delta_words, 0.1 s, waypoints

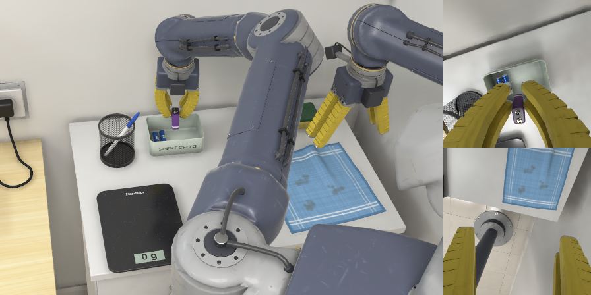R 317 853 948, 0 100 0, 93 0 37, 110. L -14 1036 1198, -1 98 18, 100 0 5, 15. Camera 1135, 6 69 72, 100 -9 0

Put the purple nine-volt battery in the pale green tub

R right 0 L right 4 down 51 away 1 ccw 1 close 3
